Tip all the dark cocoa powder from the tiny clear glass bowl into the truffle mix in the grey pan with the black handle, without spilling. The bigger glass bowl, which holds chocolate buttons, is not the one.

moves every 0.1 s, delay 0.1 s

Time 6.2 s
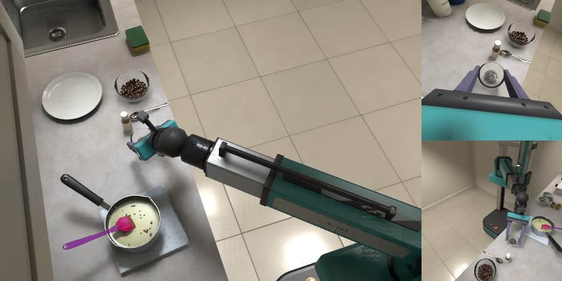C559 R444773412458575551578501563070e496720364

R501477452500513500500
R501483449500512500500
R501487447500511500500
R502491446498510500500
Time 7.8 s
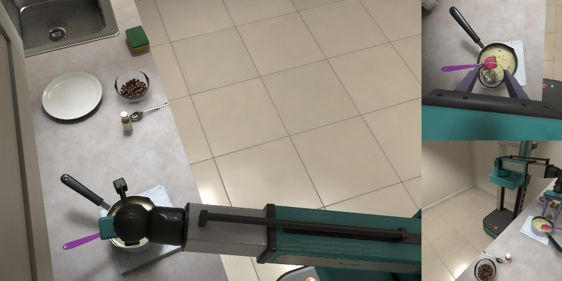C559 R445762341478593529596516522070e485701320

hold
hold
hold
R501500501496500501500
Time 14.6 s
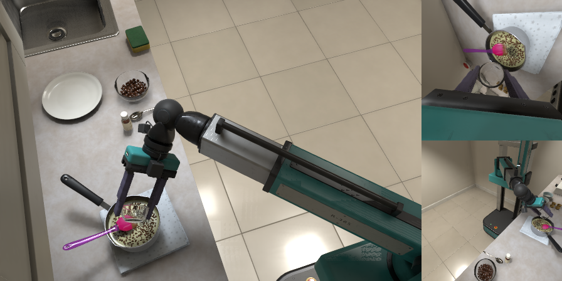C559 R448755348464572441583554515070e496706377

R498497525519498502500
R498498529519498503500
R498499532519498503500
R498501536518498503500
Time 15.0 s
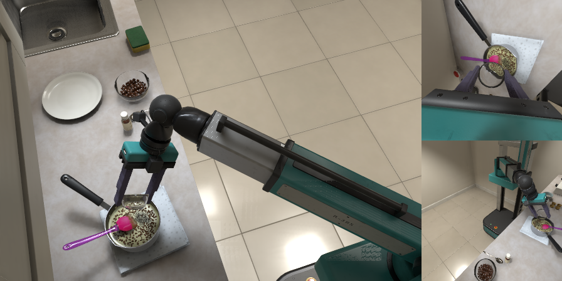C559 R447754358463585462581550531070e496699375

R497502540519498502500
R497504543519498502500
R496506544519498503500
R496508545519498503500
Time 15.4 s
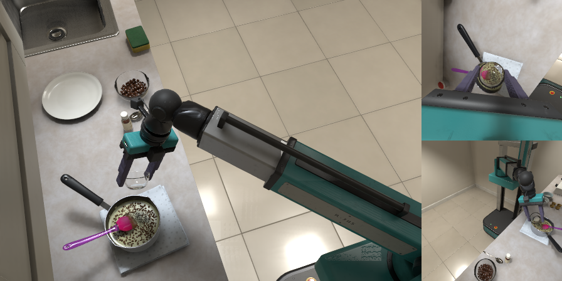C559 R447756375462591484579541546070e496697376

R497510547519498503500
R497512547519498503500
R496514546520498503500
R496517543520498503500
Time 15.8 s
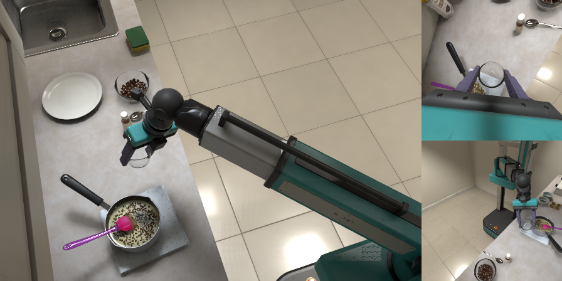C559 R446760395459591508576529559070e497702378

R497521541519498503500
R498524538519498503500
R498527534519498503500
R498529527518498502500
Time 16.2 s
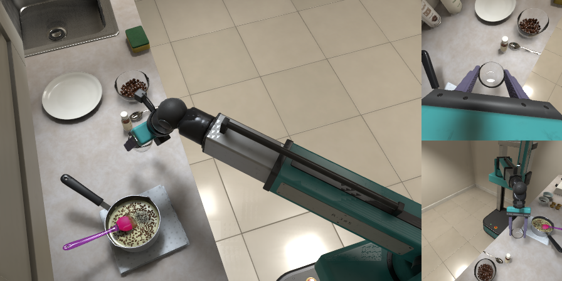C559 R445769412455584531573514567070e499715379

R498530521516498502500
R499529514511499502500
R500525509506500501500
R500519504
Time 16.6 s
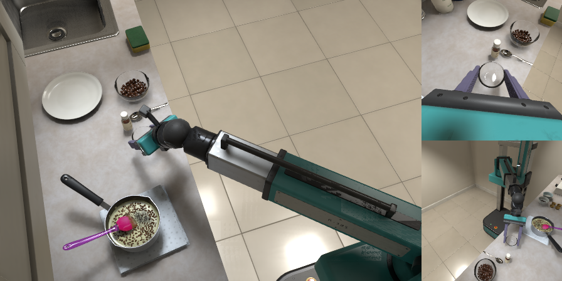C559 R445781420453575546571502570070e500729377

R500515502501500500500
R500510501
R500507500
hold
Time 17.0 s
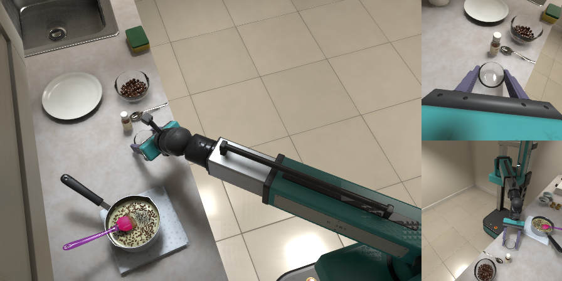C559 R445787421453575547571500570070e500733377

hold
R500501500
hold
hold
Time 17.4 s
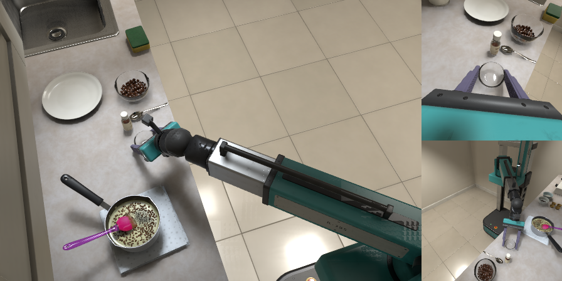C559 R445787421453575547571500570070e500734377

R500502500499500500540
R500502500499500500540
R500502500500500500540
R500502500500500500540
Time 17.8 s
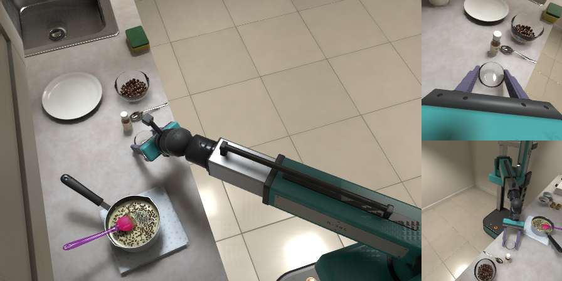C559 R445787421453575547571501570070e500734377

R500502500499500500540
R500500500500500500540
R500499500500500500520
hold
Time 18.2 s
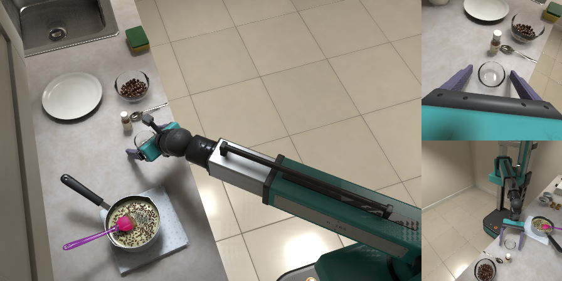C559 R445788421453574547571501570110e500734377

hold
hold
R500499500
R503495497
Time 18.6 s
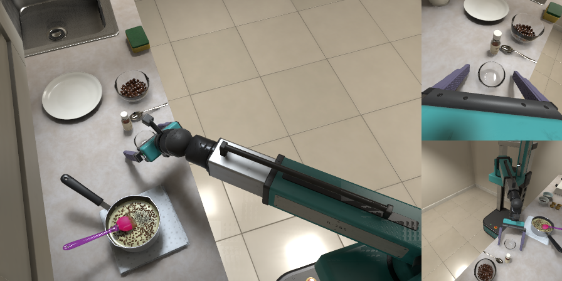C559 R445788421453575547571501570128e500734377

R507489494
R512479489
R516471485
R519464483
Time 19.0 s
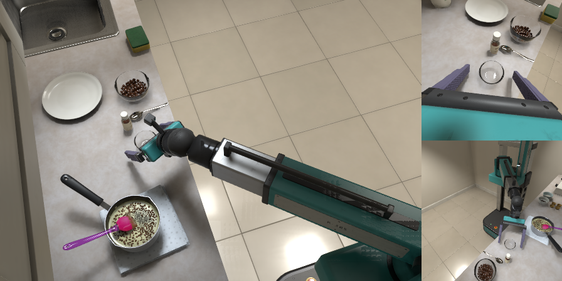C559 R448782417453575547571501570128e505727373

R519460483
R517460485
R514464487
R509473491
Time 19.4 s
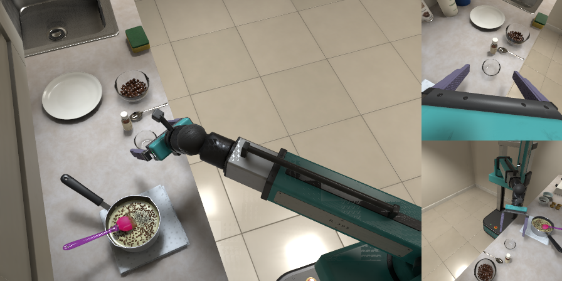C559 R456765410452575547571501570128e512714366

R506482495
R503491498
R501496499
hold
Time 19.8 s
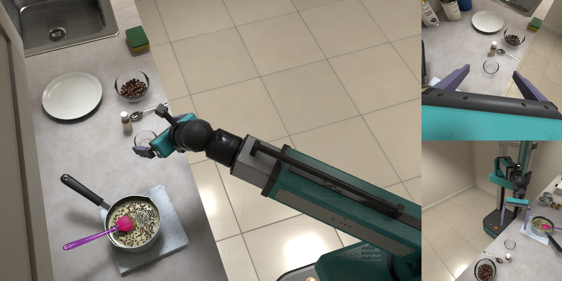C559 R458759408453575547571501570128e514709365

hold
hold
hold
hold
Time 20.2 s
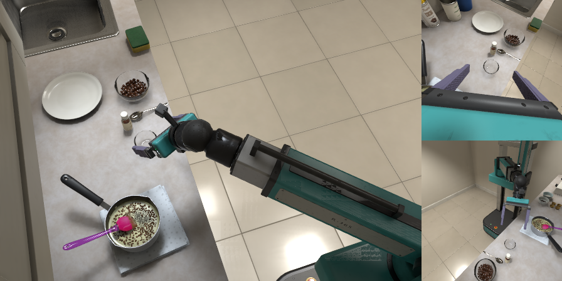C559 R458759408453575547571501570128e513709365

hold
hold
hold
hold
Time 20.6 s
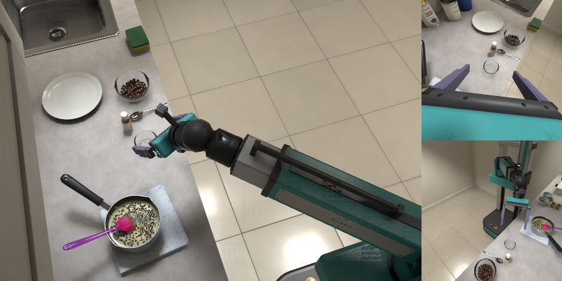C559 R458759408453575547571501570128e513709365

done
